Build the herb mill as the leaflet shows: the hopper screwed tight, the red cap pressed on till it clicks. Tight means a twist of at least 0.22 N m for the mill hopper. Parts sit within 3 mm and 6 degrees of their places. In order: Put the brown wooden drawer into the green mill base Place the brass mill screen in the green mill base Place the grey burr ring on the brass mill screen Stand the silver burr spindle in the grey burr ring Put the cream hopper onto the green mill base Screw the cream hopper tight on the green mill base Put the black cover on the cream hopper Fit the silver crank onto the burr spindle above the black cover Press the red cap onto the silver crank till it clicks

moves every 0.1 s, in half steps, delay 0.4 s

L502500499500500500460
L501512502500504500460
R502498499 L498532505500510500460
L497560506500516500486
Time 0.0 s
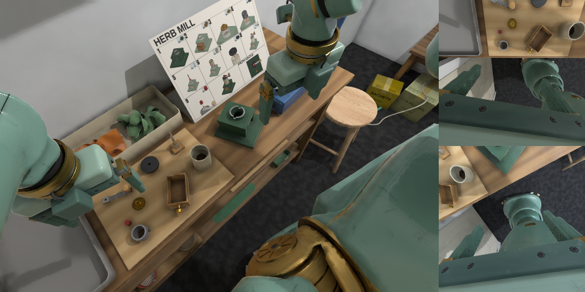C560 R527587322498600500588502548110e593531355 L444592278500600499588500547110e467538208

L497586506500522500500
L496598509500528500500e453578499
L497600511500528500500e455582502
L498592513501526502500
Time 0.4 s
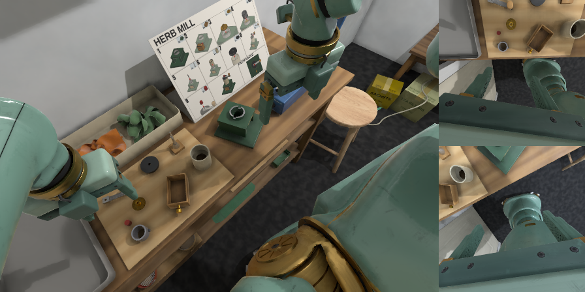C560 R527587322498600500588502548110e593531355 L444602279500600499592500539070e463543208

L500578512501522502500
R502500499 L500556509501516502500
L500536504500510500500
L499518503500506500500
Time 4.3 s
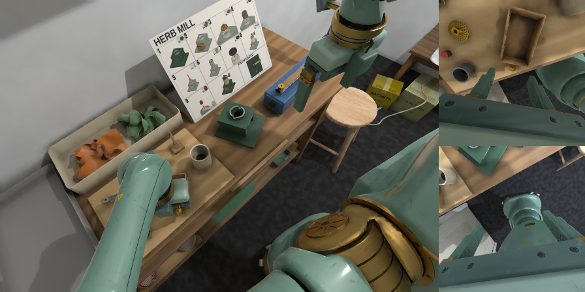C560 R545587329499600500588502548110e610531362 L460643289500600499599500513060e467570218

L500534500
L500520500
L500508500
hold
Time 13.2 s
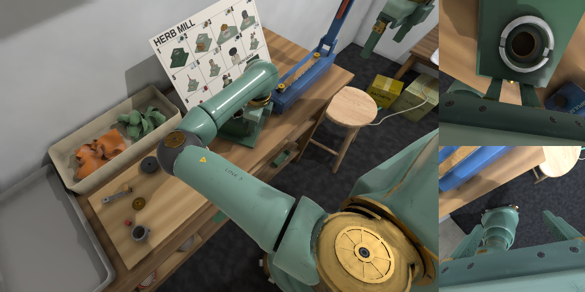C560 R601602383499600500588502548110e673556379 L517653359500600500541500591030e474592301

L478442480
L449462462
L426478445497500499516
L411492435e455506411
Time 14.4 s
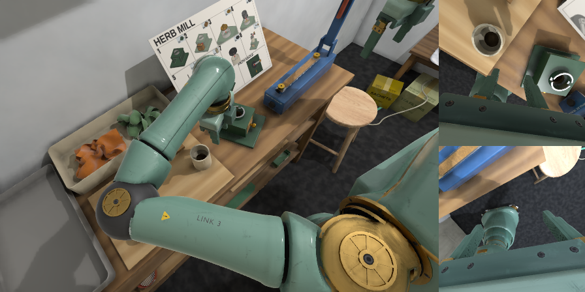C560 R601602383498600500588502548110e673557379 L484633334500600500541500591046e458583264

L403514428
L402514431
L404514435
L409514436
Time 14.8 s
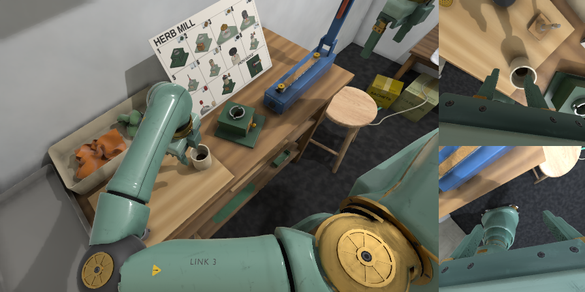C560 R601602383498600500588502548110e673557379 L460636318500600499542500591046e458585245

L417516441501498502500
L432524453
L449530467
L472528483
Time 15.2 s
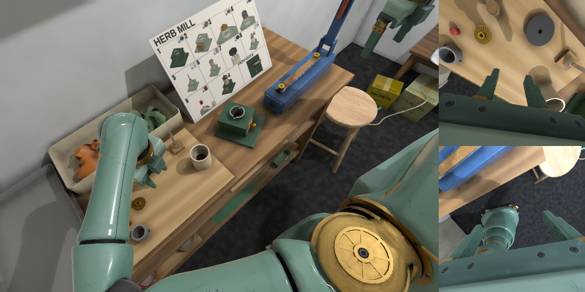C560 R601602383498600500588502548110e673557379 L441639306501600499542500591046e460585234

L490522494
L499512498
hold
hold
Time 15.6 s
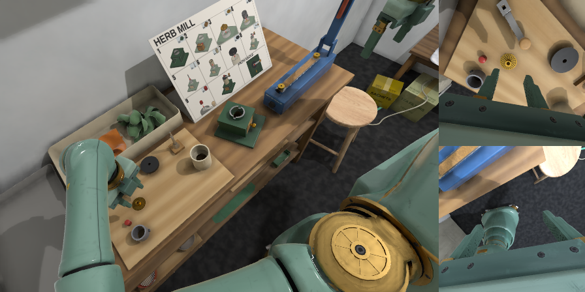C560 R601602383498600500588502548110e673557379 L428645296500600500541500591046e461586231

hold
L500510500500500500484
L500524500
L499532498
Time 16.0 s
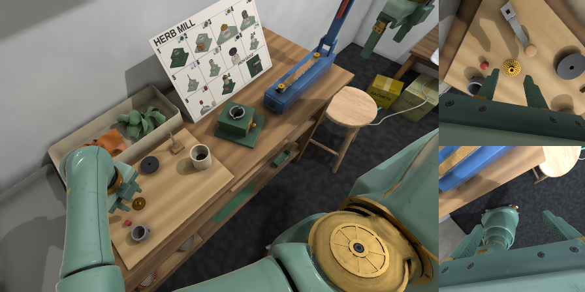C560 R601602383498600500588502548110e673557379 L427647296500600500541500591046e461586231

L502532499
L502524499
L502514499
hold
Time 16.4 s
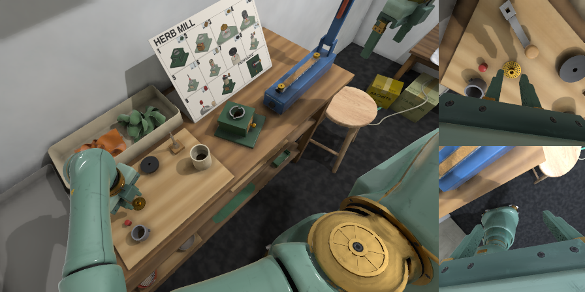C560 R601602383499600500588502548110e673557379 L427653296500600499541500591030e461587231

hold
hold
L502500499500500500470
hold
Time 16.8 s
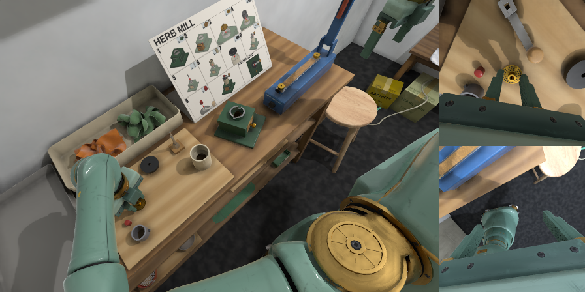C560 R601602383499600500588502548110e673557379 L427656296500600499541500591030e461588232

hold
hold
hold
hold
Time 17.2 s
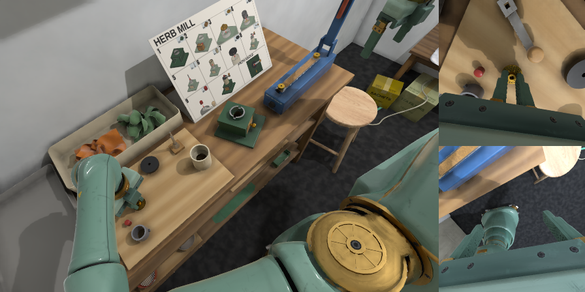C560 R601602383499600500588502548110e673557379 L428656296500600499541500591013e461588232

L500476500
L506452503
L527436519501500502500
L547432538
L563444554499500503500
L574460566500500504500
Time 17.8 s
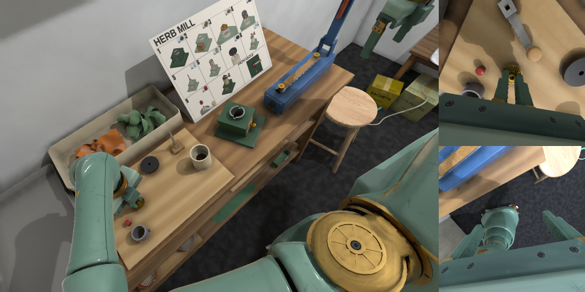C560 R601602383499600500588501548110e673557379 L429649297500600500541500591013e461587231

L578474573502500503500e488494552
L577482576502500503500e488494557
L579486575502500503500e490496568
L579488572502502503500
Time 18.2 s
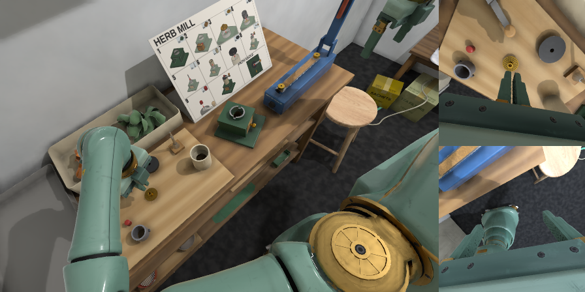C560 R601602383499600500588501548110e673557379 L443638309496600501541501591000e460586236

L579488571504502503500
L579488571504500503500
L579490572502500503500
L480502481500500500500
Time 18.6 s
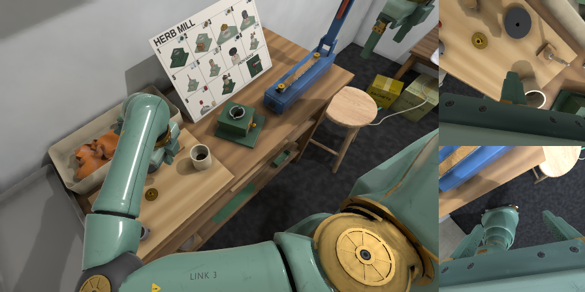C560 R601602383499600500588501548110e673556379 L458636324493600501541501591000e458585250

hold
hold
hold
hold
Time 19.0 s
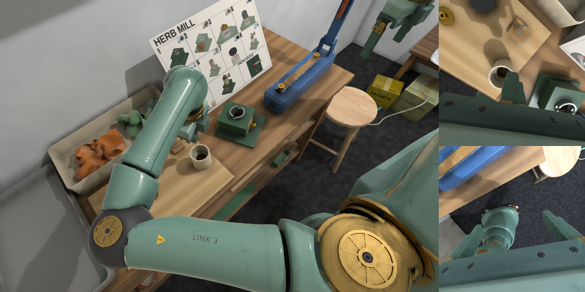C560 R601602384498600499588502548110e673557379 L464635330492600502540502592000e458584259

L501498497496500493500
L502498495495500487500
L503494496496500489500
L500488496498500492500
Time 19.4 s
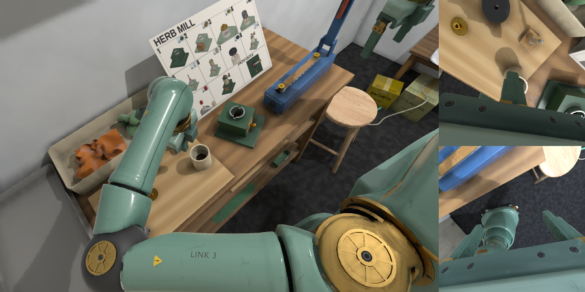C560 R601602383498600499588502548110e673557379 L464635329493600502541501591000e457585255

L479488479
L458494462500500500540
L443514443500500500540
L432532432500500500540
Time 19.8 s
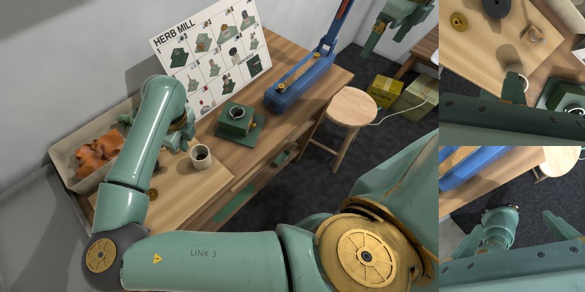C560 R601602383498600500588502548110e673557379 L464633328501600499541500591000e457584256

L426540429
L427540431
L436536439
L448532451
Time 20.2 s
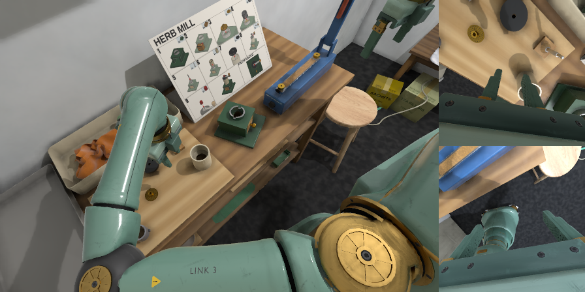C560 R601602383498600500588502548110e673557379 L452637317501600500541500591047e458585245

L467526470
L485520485
L497510495
L499502498
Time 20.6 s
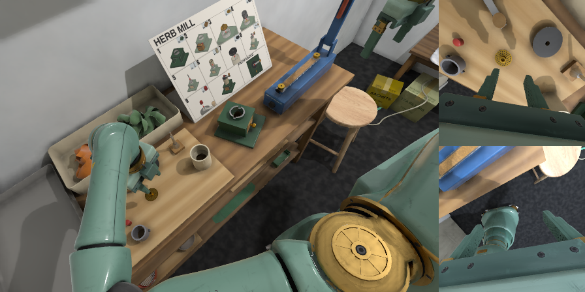C560 R601602383498600500588502548110e673557379 L438645305501600500541500591047e460586235

hold
hold
L500512500500500500484
L501524502
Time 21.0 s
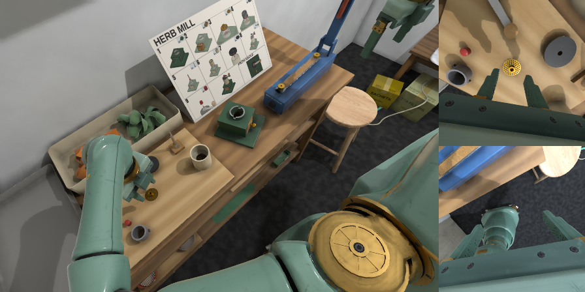C560 R601602383498600500588502548110e673557379 L436648303501600500541500591047e460587234

L503530501
L502530499
L502522499
L502514499
L500506500
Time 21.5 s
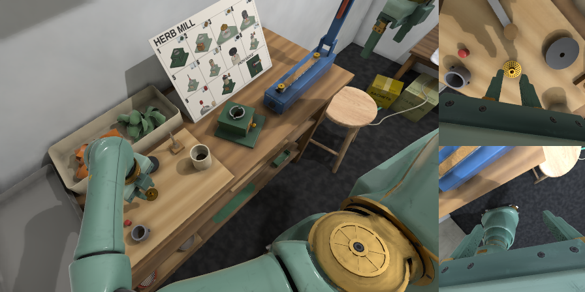C560 R601602383499600500588502548110e673557379 L436652303501600499541500591031e460588234

hold
hold
L502498499500500500470
hold
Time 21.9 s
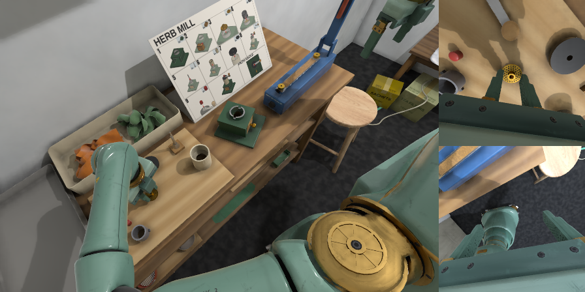C560 R601602383499600500588502548110e673557379 L436656303501600499541500591031e460589235

L500498500
hold
hold
hold
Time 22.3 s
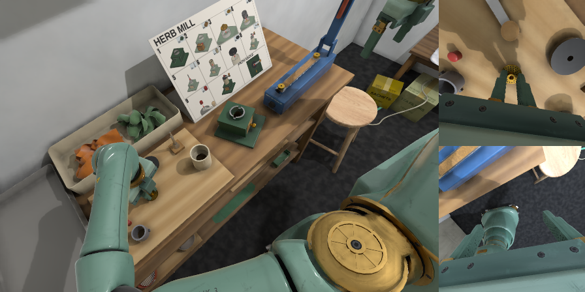C560 R601602383499600500588502548110e673557379 L436656303501600499541500591013e460589235

L503476501
L507452505501500502500
L523432521
L542426538499500503500
L558438555500500504500
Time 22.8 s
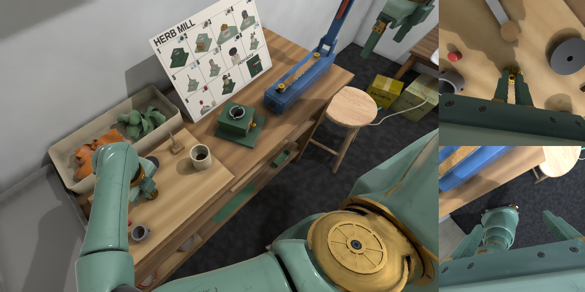C560 R601602383499600500588501548110e673557379 L436654303501600500541500591013e460588235

L571454566
L578470573502500503500e490492563
L579482575503500505500
L582488573503500505500
